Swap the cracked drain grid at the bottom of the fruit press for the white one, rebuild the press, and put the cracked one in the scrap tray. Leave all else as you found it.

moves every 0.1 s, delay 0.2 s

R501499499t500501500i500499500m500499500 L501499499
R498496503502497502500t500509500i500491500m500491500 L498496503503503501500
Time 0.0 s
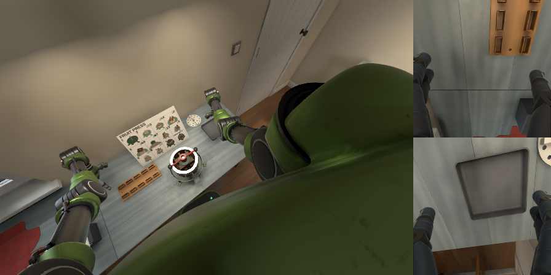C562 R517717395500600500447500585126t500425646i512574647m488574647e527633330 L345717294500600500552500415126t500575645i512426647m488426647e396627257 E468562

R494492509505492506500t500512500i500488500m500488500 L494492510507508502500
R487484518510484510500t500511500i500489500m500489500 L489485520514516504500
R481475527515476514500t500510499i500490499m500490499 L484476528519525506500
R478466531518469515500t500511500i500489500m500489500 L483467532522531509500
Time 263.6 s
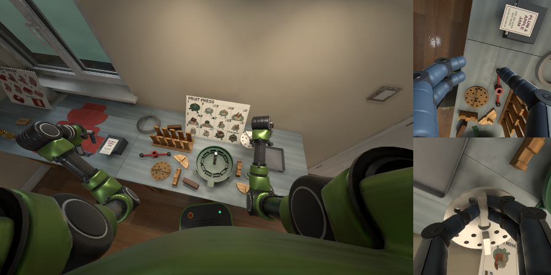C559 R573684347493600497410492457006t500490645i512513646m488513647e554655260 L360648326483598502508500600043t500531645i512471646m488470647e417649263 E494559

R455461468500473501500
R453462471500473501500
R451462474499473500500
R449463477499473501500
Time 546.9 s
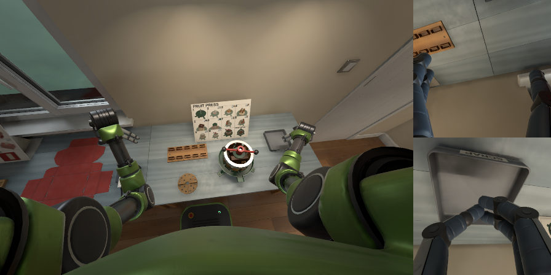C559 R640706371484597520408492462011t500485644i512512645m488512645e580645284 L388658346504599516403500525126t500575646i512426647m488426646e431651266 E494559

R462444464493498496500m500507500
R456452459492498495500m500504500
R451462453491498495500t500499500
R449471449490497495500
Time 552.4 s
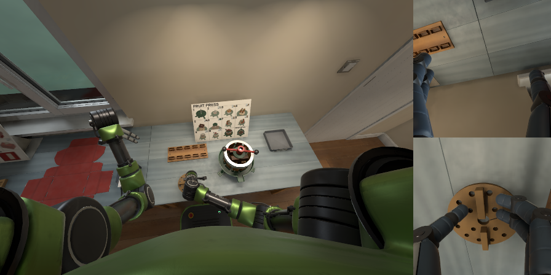C559 R479727303499600509512509401037t500472646i512526646m488526647e559656247 L389658346504599516403500525126t500575646i512426647m488426646e432651267 E494559

R501508499
hold
hold
hold
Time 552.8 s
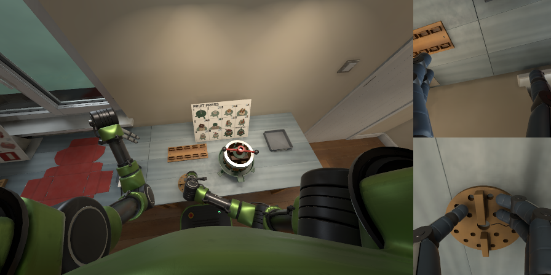C559 R479730303499600509512509401037t500472646i512526646m488526647e559656247 L389658346504599516403500525126t500575646i512426647m488426646e432651267 E494559

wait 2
R500501500500500501500t500505500i500495500m500495500
R499501500
Rt500505500
Rt500505500i500495500m500495500
R500500500t500505500i500496500m500496500
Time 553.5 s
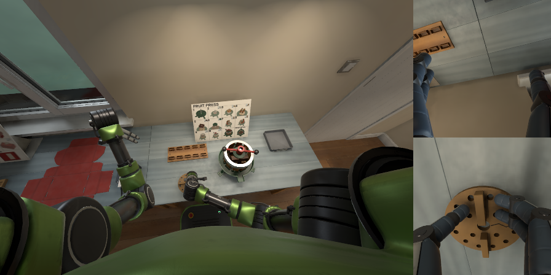C559 R479730303499600509512509401029t500476646i512523646m488523646e559656247 L389658346504599516403500525126t500575646i512426647m488426646e432651267 E494559

Rt500505500i500496500m500496500
Rt500505500i500496500m500496500
Rt500505500i500496500m500496500
Rt500505500i500496500m500496500
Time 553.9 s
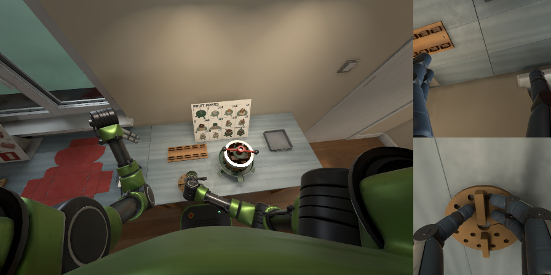C559 R478730303499600509512509401020t500482646i512518646m488518646e558656247 L389658346504599516403500525126t500575646i512426647m488426646e432651267 E494559

Rt500505500i500496500m500496500
Rt500505500i500496500m500496500
Rt500501500i500496500m500496500
R501498499t500505498i500497499m500497499
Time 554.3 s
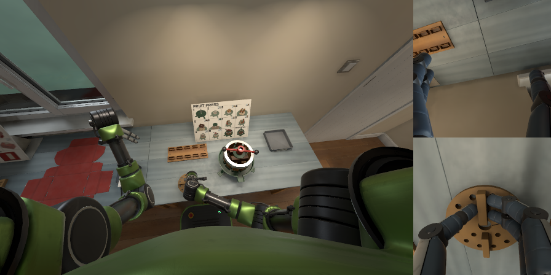C559 R478730303498600509512509401010t500487646i512514647m488514647e558656247 L389658346504599516403500525126t500575646i512426647m488426646e432651267 E494559

R501496499t500514493i500490496m500490496
R500492499t500523487i500484492m500484492
R500487499t500525486i500482491m500482491
R500481499i500482491m500481491
R501477499t500522488i500481492
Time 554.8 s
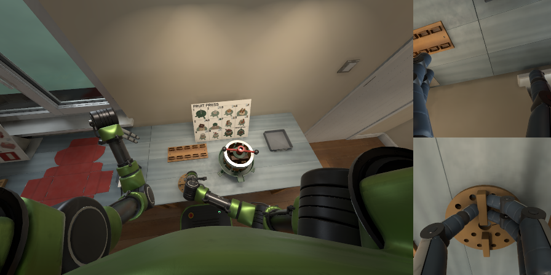C559 R478729303498600509512509401007t500489644i512513646m488513646e559656247 L389658346504599516403500525126t500575646i512426647m488426646e432651267 E494559

R501480499
hold
hold
R500498500
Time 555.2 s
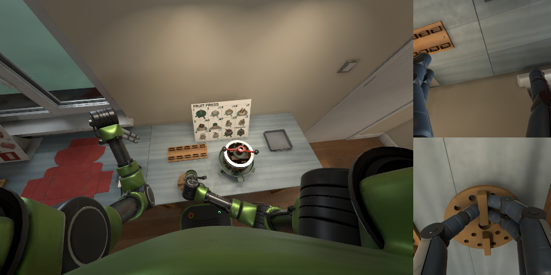C559 R478723303499600509512509401006t500490644i512513646m488513646e560656247 L389658346504599516403500525126t500575646i512426647m488426646e432651267 E494559

hold
hold
R505486504500503500500
R511472510500505500500
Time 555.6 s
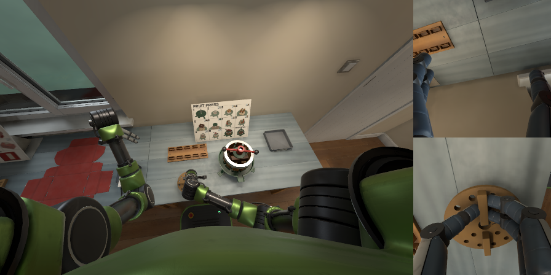C559 R478723303499600509512509401006t500490644i512513646m488513646e560656247 L389658346504599516403500525126t500575646i512426647m488426646e432651267 E494559

R519456517499508501500
R525446521499510501500
R529440523499511501500
R531437523499512500500
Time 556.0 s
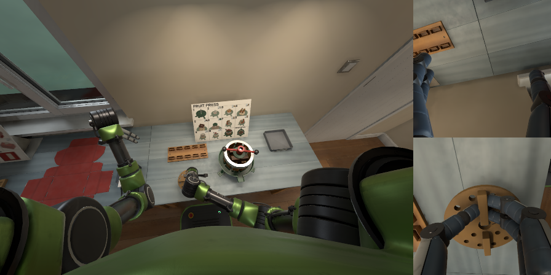C559 R482714306499600508507508401006t500490644i512513646m488513646e561655245 L389658346504599516403500525126t500575646i512426647m488426646e432651267 E494559

R531435524499512500500
R531433526499512500500
R533433527499512500500
R536435528499513500500
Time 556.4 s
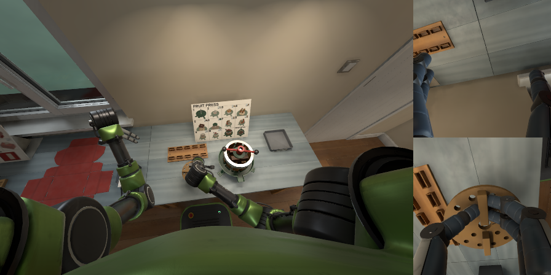C559 R491695314499600507494507400006t500490644i512513646m488513646e560655245 L389658346504599517403500525126t500575646i512426647m488426646e432651267 E494559

R541440528499513500500t500521489i500481491m500480490
R547445529499514500500
R553453528499514500500
R559460528499515500500
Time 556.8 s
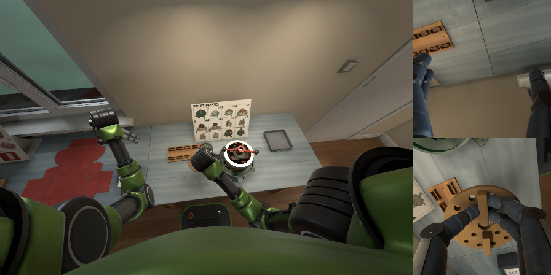C559 R502675323499600506481506402006t500490644i512513646m488513646e555656248 L389658346504599516403500525126t500575646i512426647m488426646e432651266 E494559

R565470526500515500500
R570478524500515500500
R573485522500515500500
R575491520499515500500
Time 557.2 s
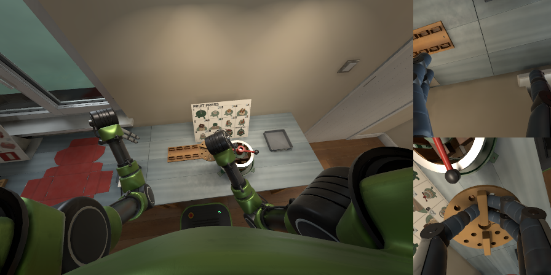C559 R520663331499600505466504406006t500490644i512513646m488513646e553656251 L389658346504599516403500525126t500575646i512426647m488426646e432651266 E494559

R575495520499514500500
R575499520499514500500
R575501521500514500500
R576502522500515500500
